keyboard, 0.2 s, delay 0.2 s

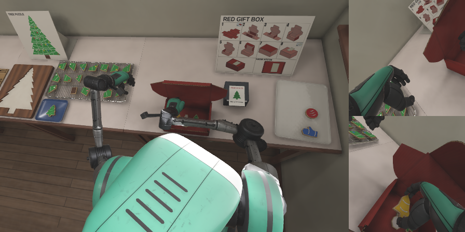R -100 852 371, 7 100 4, 14 -5 99, 61, tips 15 8 125, 24 85 126, 6 84 125, -10 43 56, -22 42 51. L -323 786 483, 0 100 0, -47 1 -88, 36, tips 15 -22 124, 21 -72 126, 4 -72 125, -12 -73 121, -27 -75 109. Base. Camera 1764, -11 92 38, 99 12 0

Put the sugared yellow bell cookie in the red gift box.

R> d1 f31 x14
